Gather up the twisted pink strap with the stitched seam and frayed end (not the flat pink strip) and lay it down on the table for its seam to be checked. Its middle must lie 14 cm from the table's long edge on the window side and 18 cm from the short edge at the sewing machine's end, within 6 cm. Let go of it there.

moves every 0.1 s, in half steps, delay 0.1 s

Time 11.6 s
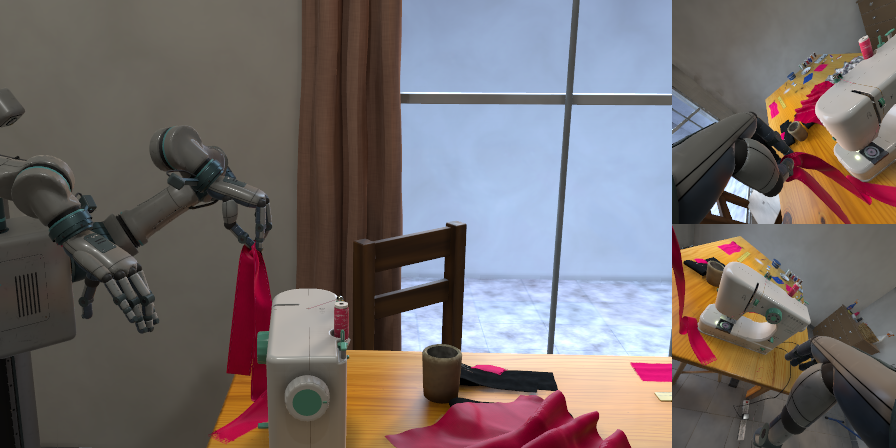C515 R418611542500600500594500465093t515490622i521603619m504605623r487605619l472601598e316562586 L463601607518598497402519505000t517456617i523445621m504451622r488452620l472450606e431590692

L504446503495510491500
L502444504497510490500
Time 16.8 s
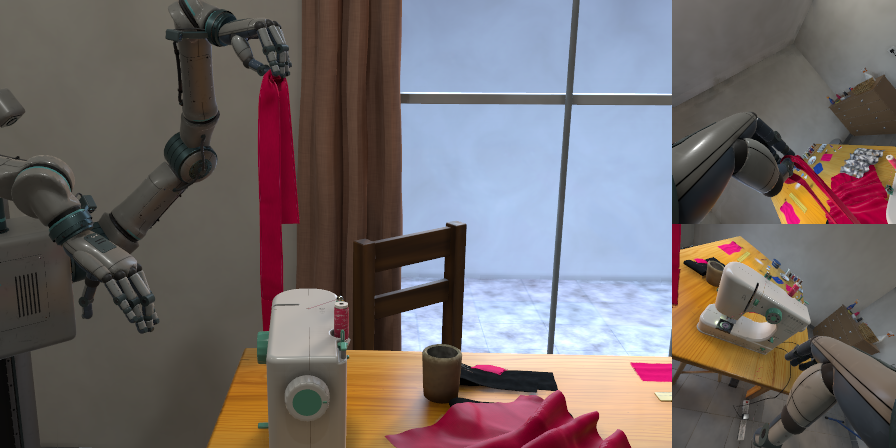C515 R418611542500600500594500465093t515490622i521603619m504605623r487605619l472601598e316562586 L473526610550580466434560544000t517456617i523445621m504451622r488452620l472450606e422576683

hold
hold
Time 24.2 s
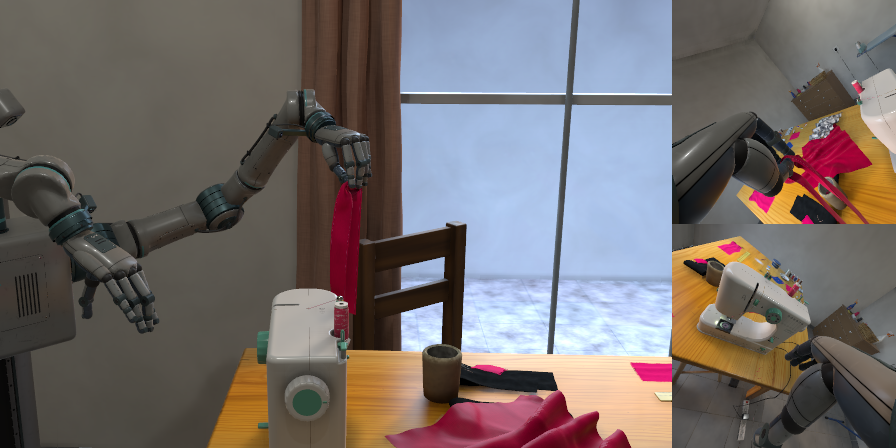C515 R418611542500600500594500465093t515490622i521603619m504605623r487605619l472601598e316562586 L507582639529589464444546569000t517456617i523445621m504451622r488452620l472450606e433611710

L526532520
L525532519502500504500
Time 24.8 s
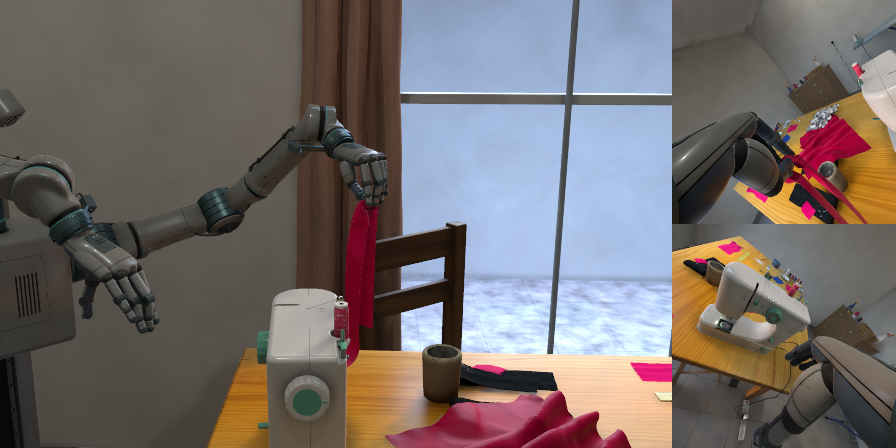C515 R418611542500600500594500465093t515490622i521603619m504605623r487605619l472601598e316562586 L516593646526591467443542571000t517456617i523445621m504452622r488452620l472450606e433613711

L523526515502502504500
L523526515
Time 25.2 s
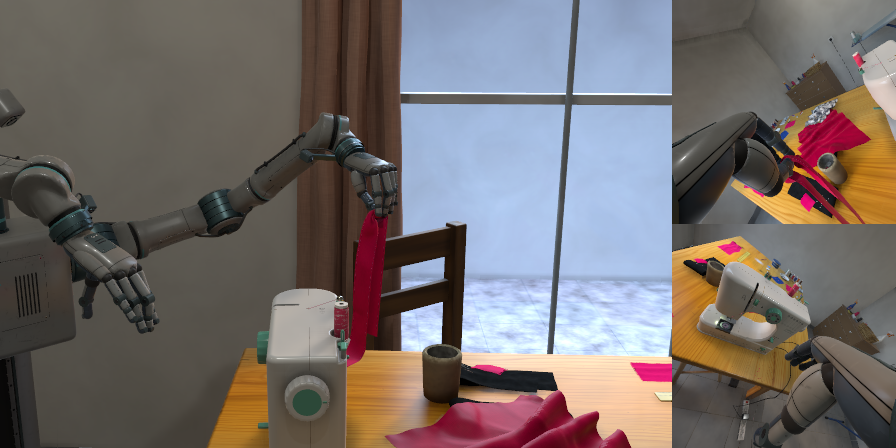C515 R418611542500600500594500465093t515490622i521603619m504605623r487605619l472601598e316562586 L521598649524592468443540572000t517456617i523445621m504452622r488452620l472450606e433614710

L520522512
L512514505
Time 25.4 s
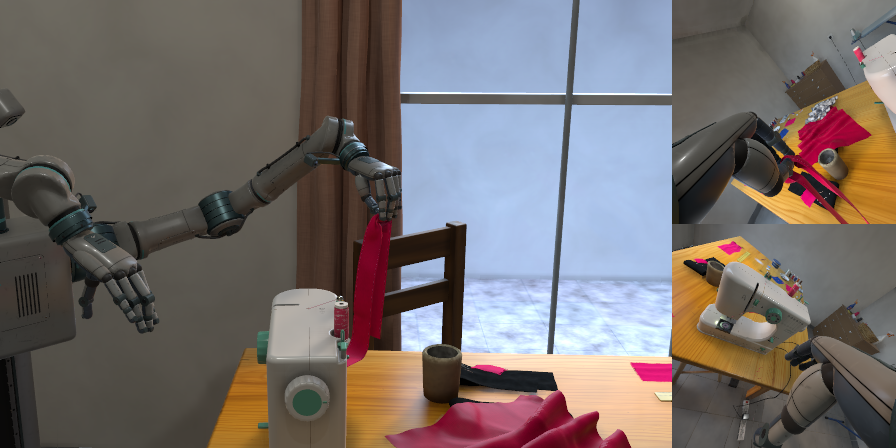C515 R418611542500600500594500465093t515490622i521603619m504605623r487605619l472601598e316562586 L523601651524592469443539572000t517456617i523445621m504452622r488452620l472450606e434615710

L504504503502500499500
hold
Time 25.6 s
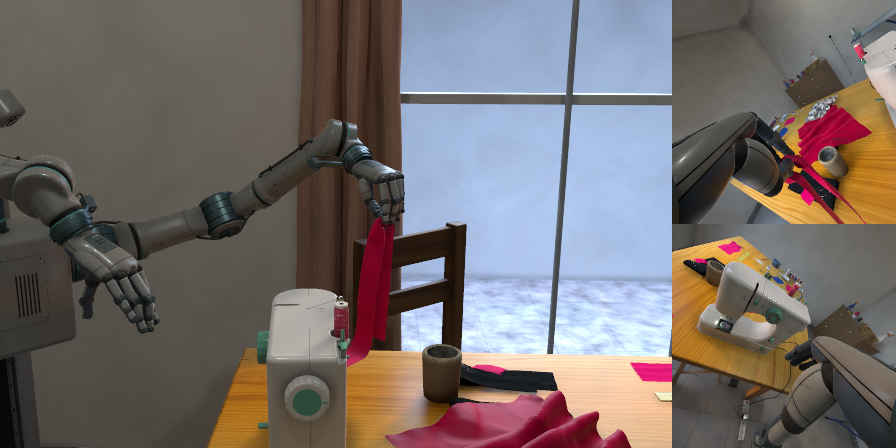C515 R418611542500600500594500465093t515490622i521603619m504605623r487605619l472601598e316562586 L524602651524592469443539572000t517456617i523445621m504452622r488452620l472450606e434615709

hold
hold
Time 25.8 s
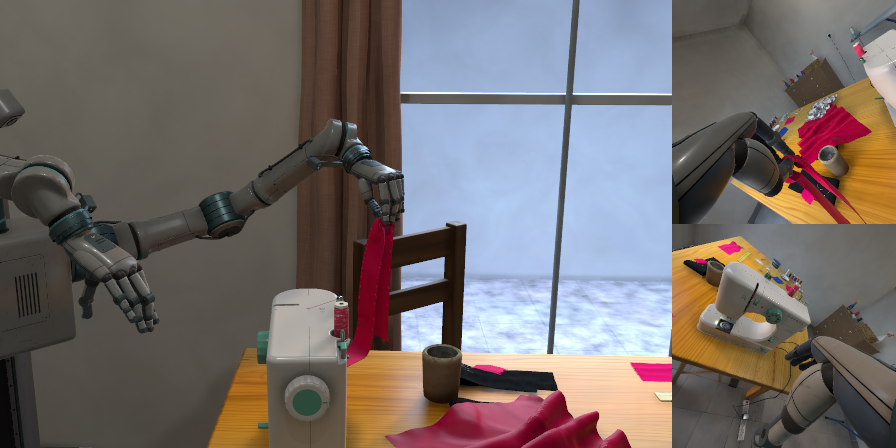C515 R418611542500600500594500465093t515490622i521603619m504605623r487605619l472601598e316562586 L524602651524592469443539573000t517456617i523445621m504452622r488452620l472450606e434615709

hold
hold
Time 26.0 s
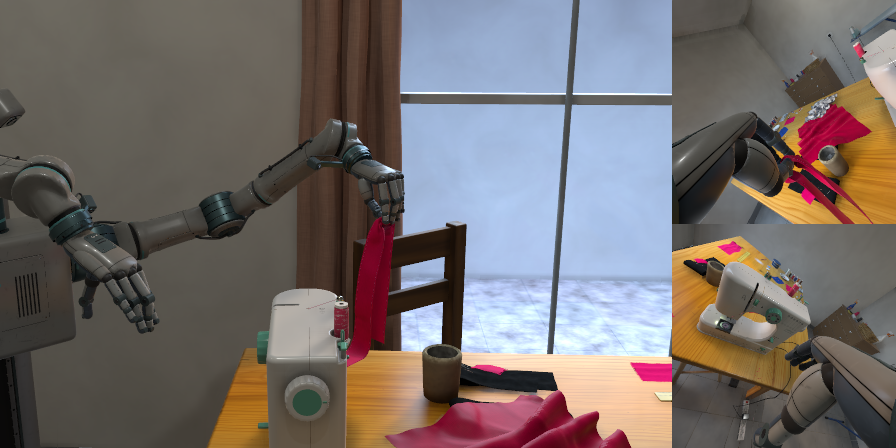C515 R418611542500600500594500465093t515490622i521603619m504605623r487605619l472601598e316562586 L524602651524592469443539573000t517456617i523445621m504452622r488452620l472450606e434615709

hold
hold
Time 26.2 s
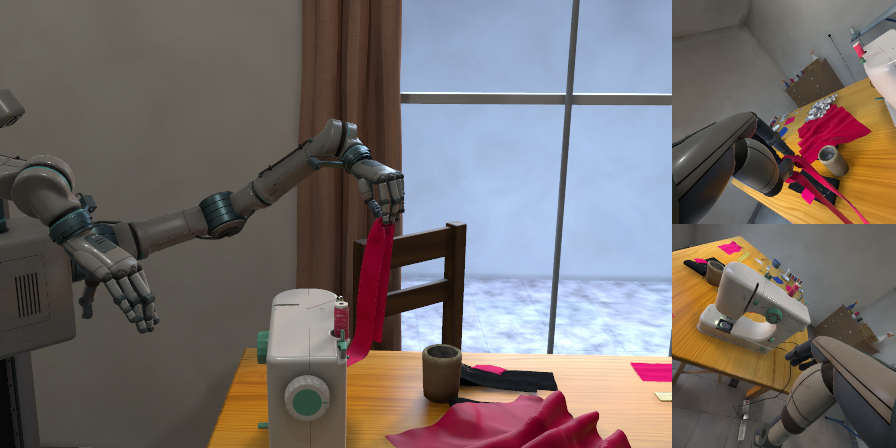C515 R418611542500600500594500465093t515490622i521603619m504605623r487605619l472601598e316562586 L524602651524592469443539573000t517456617i523445621m504452622r488452620l472450606e434615709

hold
hold
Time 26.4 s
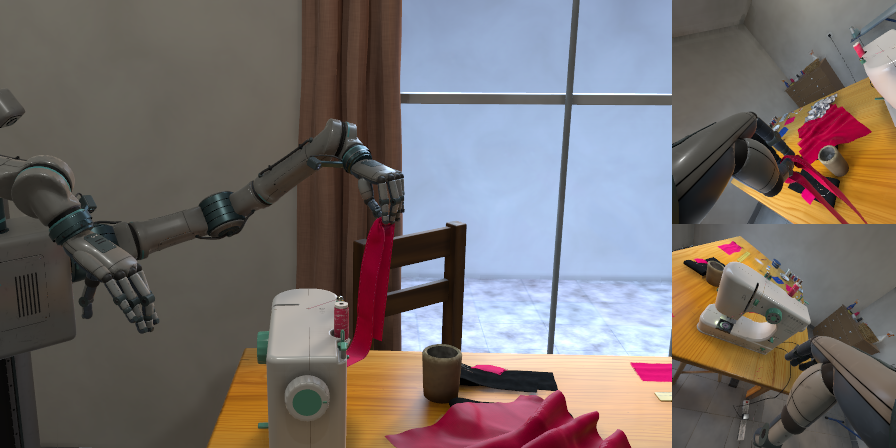C515 R418611542500600500594500465093t515490622i521603619m504605623r487605619l472601598e316562586 L524602651524592469443539573000t517456617i523445621m504452622r488452620l472450606e434615709

hold
hold
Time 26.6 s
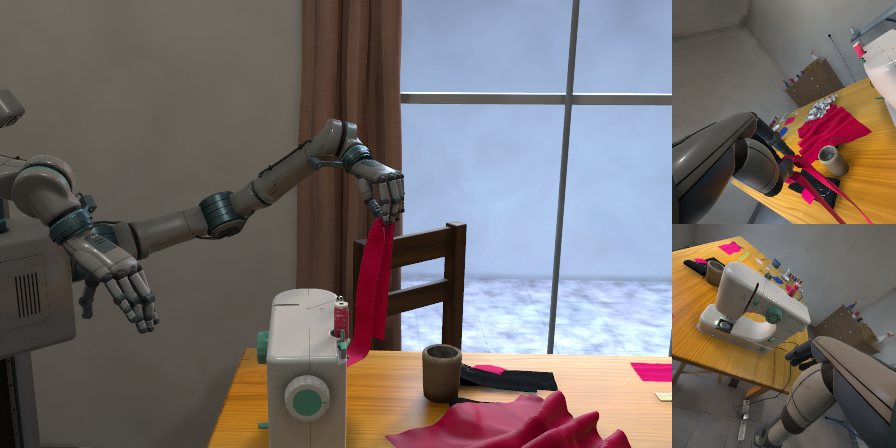C515 R418611542500600500594500465093t515490622i521603619m504605623r487605619l472601598e316562586 L524602651524592469443539573000t517456617i523445621m504452622r488452620l472450606e434615709

hold
hold
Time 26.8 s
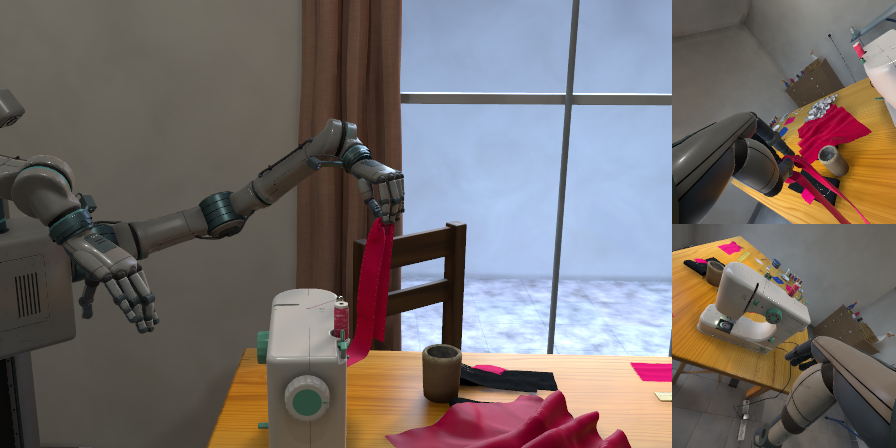C515 R418611542500600500594500465093t515490622i521603619m504605623r487605619l472601598e316562586 L524602651524592469443539573000t517456617i523445621m504452622r488452620l472450606e434615709

hold
hold
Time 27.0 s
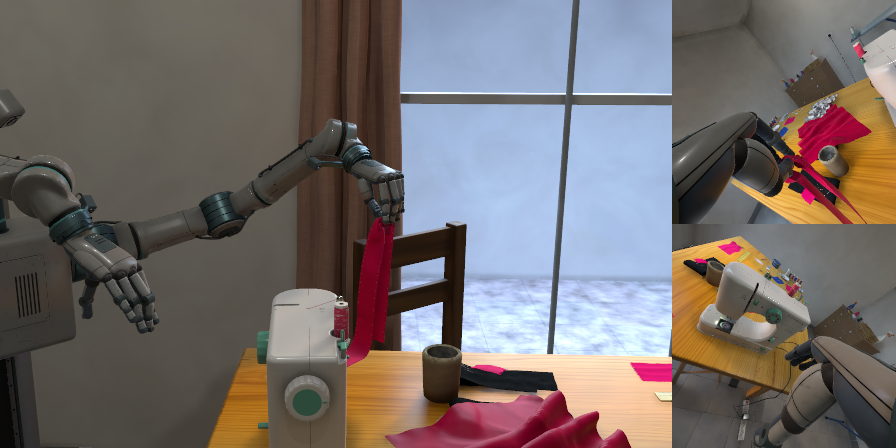C515 R418611542500600500594500465093t515490622i521603619m504605623r487605619l472601598e316562586 L524602651524592469443539573000t517456617i523445621m504452622r488452620l472450606e434615709

hold
hold
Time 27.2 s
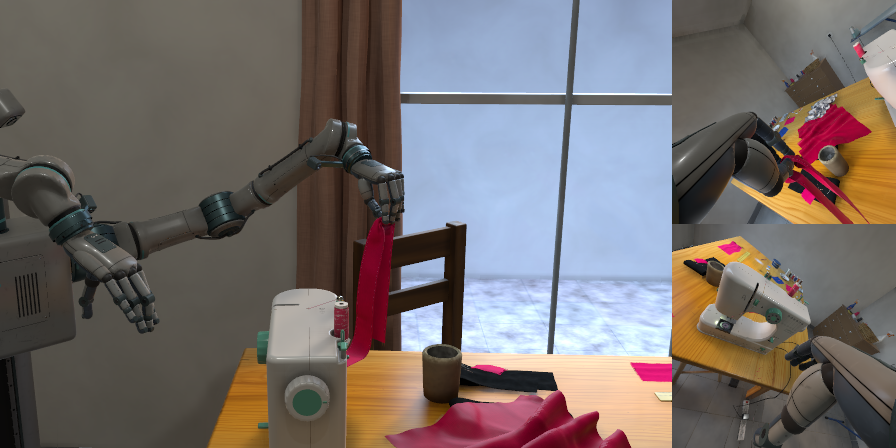C515 R418611542500600500594500465093t515490622i521603619m504605623r487605619l472601598e316562586 L524602651524592469443539573000t517456617i523445621m504452622r488452620l472450606e434615709

hold
hold
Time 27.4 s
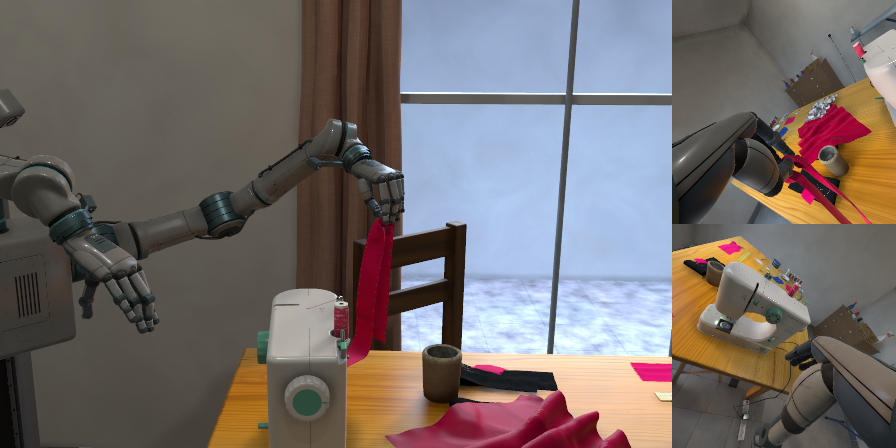C515 R418611542500600500594500465093t515490622i521603619m504605623r487605619l472601598e316562586 L524602651524592469443539573000t517456617i523445621m504452622r488452620l472450606e434615709

hold
hold
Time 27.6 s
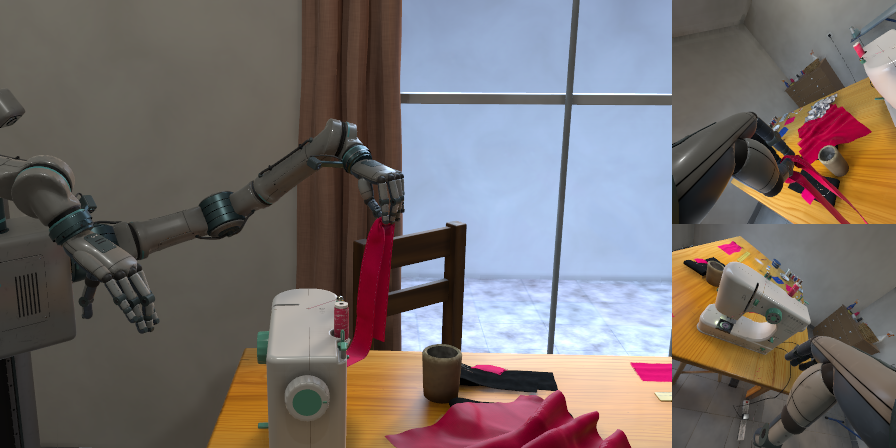C515 R418611542500600500594500465093t515490622i521603619m504605623r487605619l472601598e316562586 L524602651524592469443539573000t517456617i523445621m504452622r488452620l472450606e434615709

hold
hold
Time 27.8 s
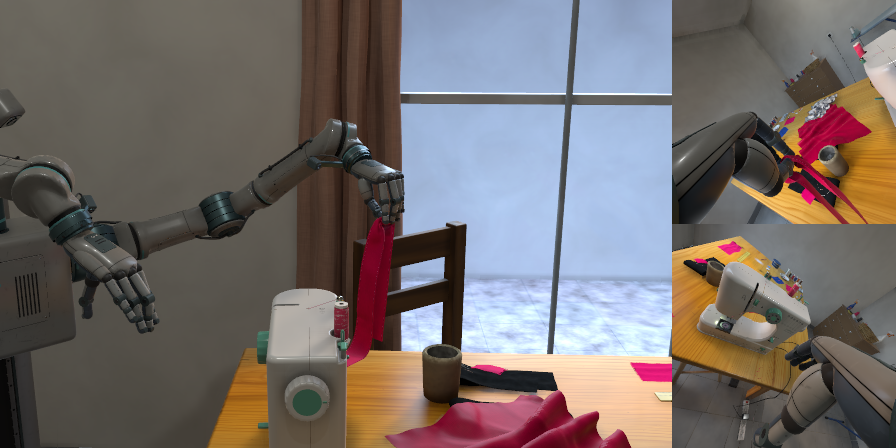C515 R418611542500600500594500465093t515490622i521603619m504605623r487605619l472601598e316562586 L524602651524592469443539573000t517456617i523445621m504452622r488452620l472450606e434615709

hold
hold
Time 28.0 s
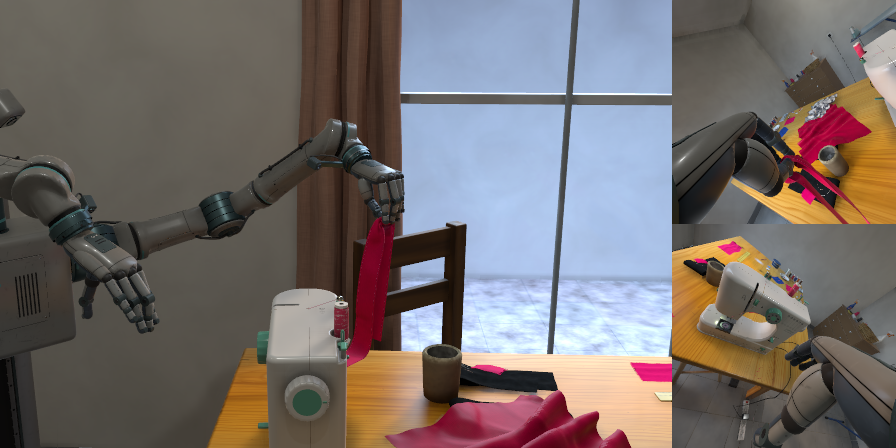C515 R418611542500600500594500465093t515490622i521603619m504605623r487605619l472601598e316562586 L524602651524592469443539573000t517456617i523445621m504452622r488452620l472450606e434615709

hold
hold
hold
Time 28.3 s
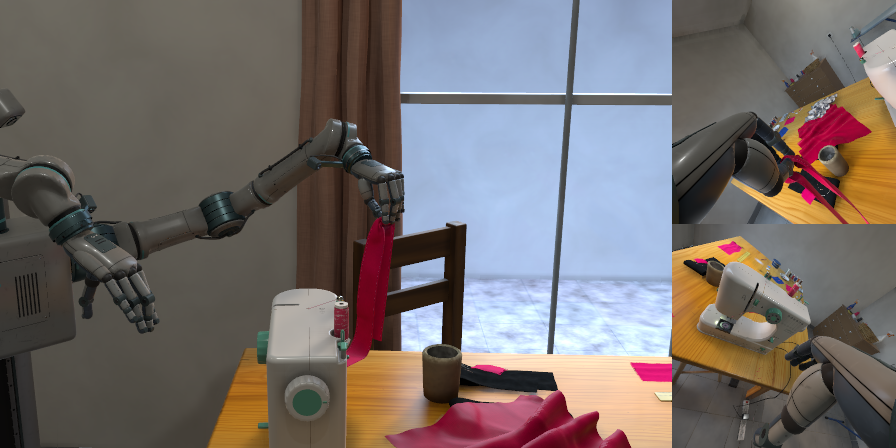C515 R418611542500600500594500465093t515490622i521603619m504605623r487605619l472601598e316562586 L524602651524592469443539573000t517456617i523445621m504452622r488452620l472450606e434615709

hold
hold
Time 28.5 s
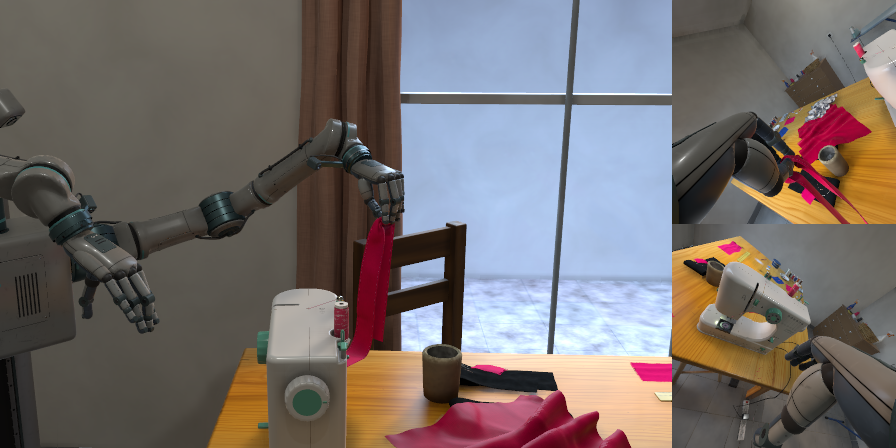C515 R418611542500600500594500465093t515490622i521603619m504605623r487605619l472601598e316562586 L524602651524592469443539573000t517456617i523445621m504452622r488452620l472450606e434615709

hold
hold
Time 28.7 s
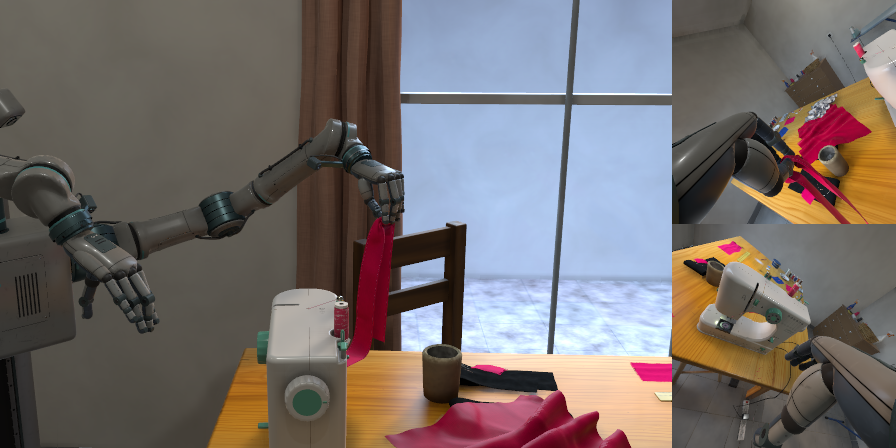C515 R418611542500600500594500465093t515490622i521603619m504605623r487605619l472601598e316562586 L524602651524592469443539573000t517456617i523445621m504452622r488452620l472450606e434615709

hold
L495508491501500502500
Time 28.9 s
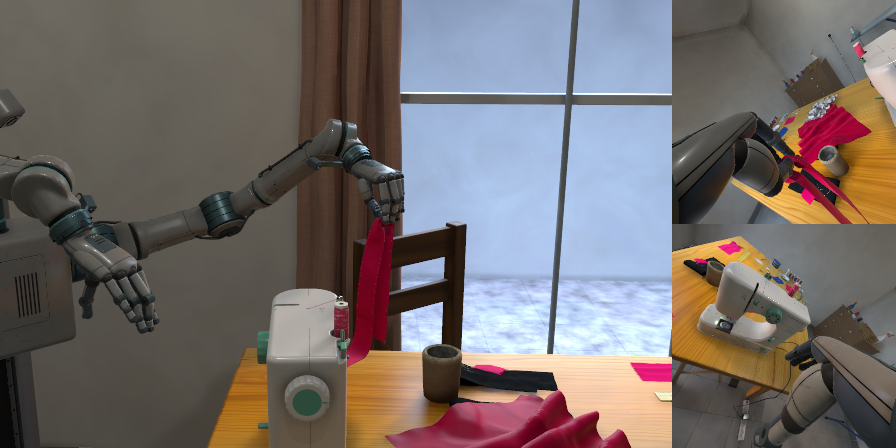C515 R418611542500600500594500465093t515490622i521603619m504605623r487605619l472601598e316562586 L524602651524592469443539573000t517456617i523445621m504452622r488452620l472450606e434615709

L490516485
L488522481503500501500
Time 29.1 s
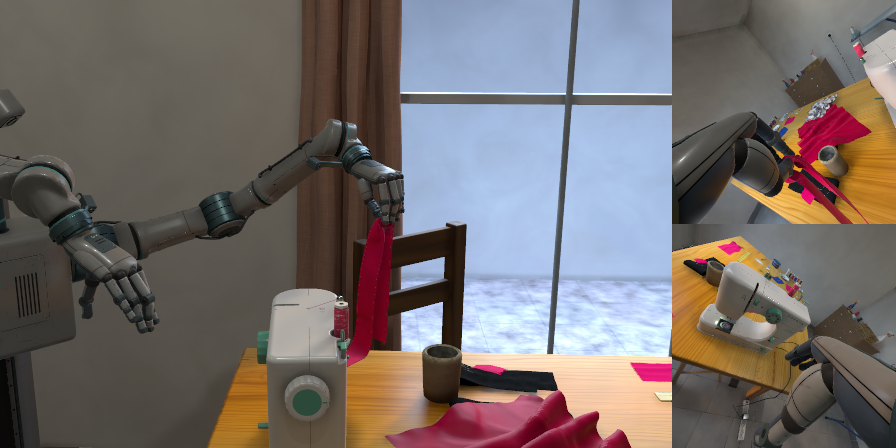C515 R418611542500600500594500465093t515490622i521603619m504605623r487605619l472601598e316562586 L523603651524592470443538573000t517456617i523445621m504452622r488452620l472450606e434615710

L488522481504500503500
L487524479502500504500
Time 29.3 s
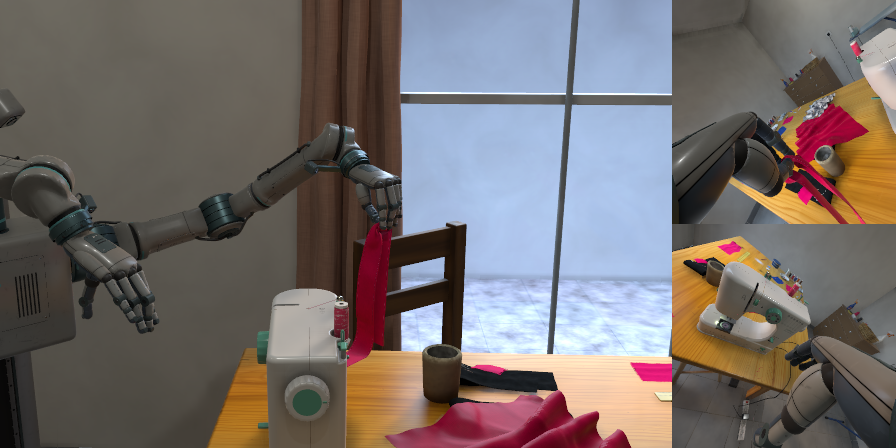C515 R418611542500600500594500465093t515490622i521603619m504605623r487605619l472601598e316562586 L522605649523593470443538573000t517456617i523445621m504452622r488452620l472450606e433616711

L486524478502500504500
L486524480504500503500
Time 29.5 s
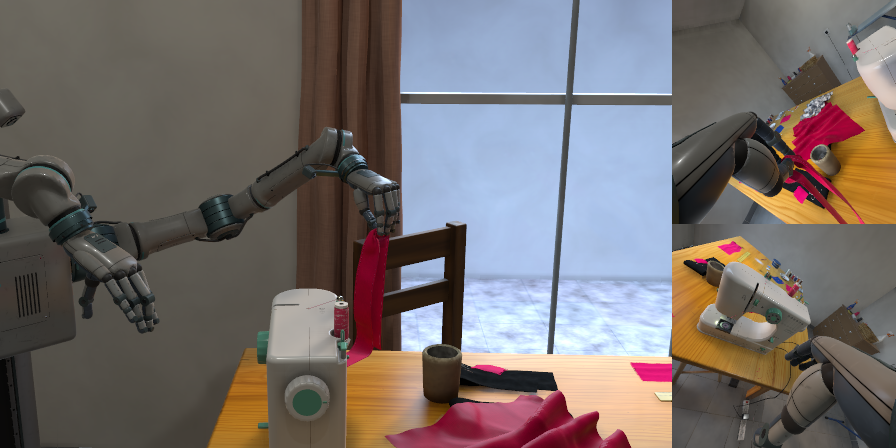C515 R418611542500600500594500465093t515490622i521603619m504605623r487605619l472601598e316562586 L521608646522593471442536573000t517456617i523445621m504452622r488452620l472450606e433617712

L485526479504500503500
L482528478502500504500
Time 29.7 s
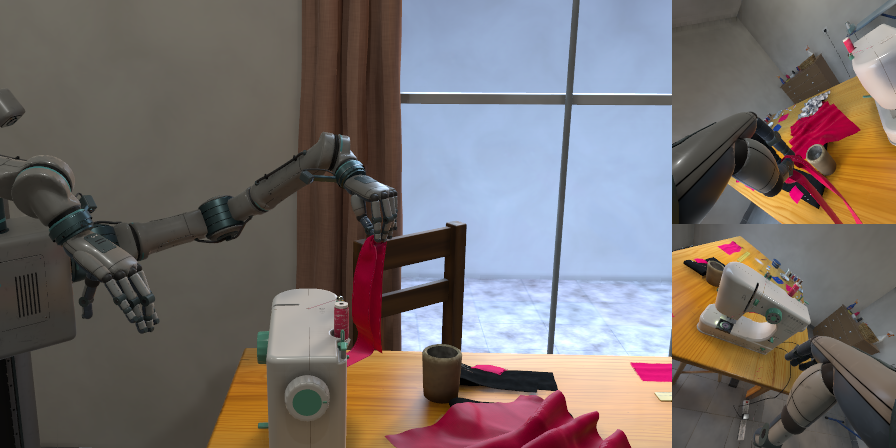C515 R418611542500600500594500465093t515490622i521603619m504605623r487605619l472601598e316562586 L519610644521594473442535574000t517456617i523445621m504452622r488452620l472450606e433618712

L482530478504500503500
L480530479504500503500
